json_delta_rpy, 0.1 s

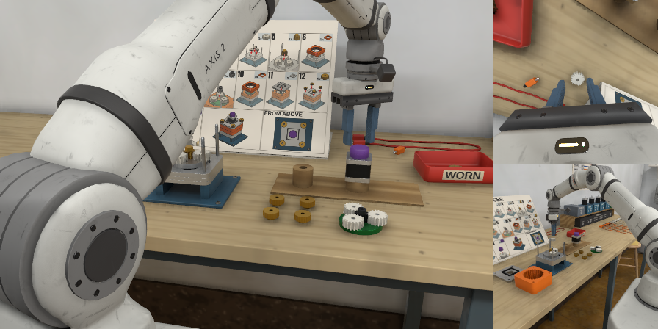R 716 -236 47, -1 0 -100, -51 86 0, 40. Base. Camera -222 -220 334, 91 21 -35, 22 -97 -1

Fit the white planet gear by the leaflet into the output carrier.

{"arm": {"position": {"x": -0.3, "y": 0.6, "z": -1.4}}}
